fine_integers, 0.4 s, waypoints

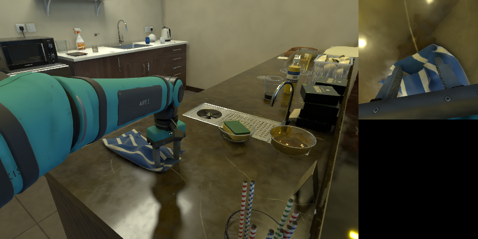R 704 233 14, -1 0 -100, -96 27 1, 61. Camera 286 -139 424, 71 55 -44, 61 -79 0
70359,23296,1378,18969,-25002,-119,6056

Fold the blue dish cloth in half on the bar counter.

69217,23229,1045,19944,-24191,-127,8431
